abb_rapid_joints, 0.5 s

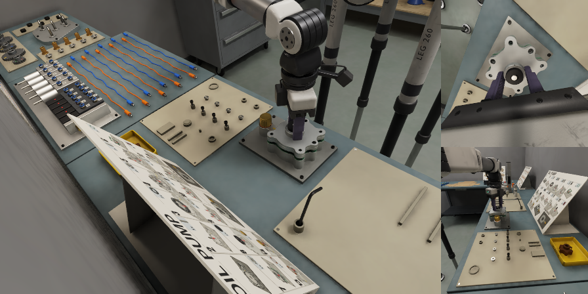R joints 40 99 -90 130 -83 84 -60, 572 158 74, 0 0 -100, 50 87 0, 43. Torso joints 580. Base. Camera 923 521 527, -28 -65 -71, -85 51 -13
MoveAbsJ [39.8,98.7,-90.1,129.8,-83.2,84.3,-60.2], vmax, fine, tool0;
g_MoveTo 42.6;
Set_torso [579.5];
Set_base [0.0,0.0,0.0];

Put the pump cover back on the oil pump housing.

MoveAbsJ [39.7,98.5,-90.6,129.9,-83.8,84.1,-60.1], vmax, fine, tool0;
g_MoveTo 32.6;
